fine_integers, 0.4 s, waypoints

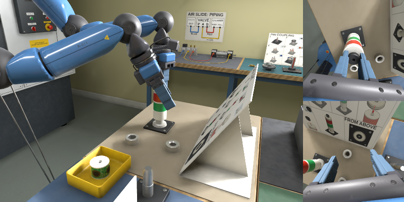R 617 -102 1059, 50 -1 -86, -1 -100 0, 80. L 622 113 1034, 0 0 -100, 58 -82 0, 26. Base. Camera 527 -702 1296, 7 92 -38, 100 -7 1
61743,-10198,105860,30298,-158,8165,7958,62229,11276,103424,-29934,-9479,46,2645,0,0,0

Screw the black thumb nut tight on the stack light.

61742,-10199,105850,30301,-158,8159,7958,62243,11274,103400,-31390,-335,41,0,11,-12,-1
